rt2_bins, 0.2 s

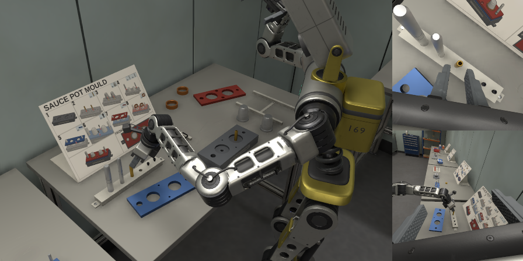R 312 -148 542, 56 82 -16, 79 -46 40, 110. L 598 232 99, 50 2 -87, 4 -100 0, 25. Base. Camera 76 1055 944, 28 -75 -60, -94 -35 1

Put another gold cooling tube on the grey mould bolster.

0 128 128 128 128 128 128 0 135 127 119 130 128 127 196 128 128 128
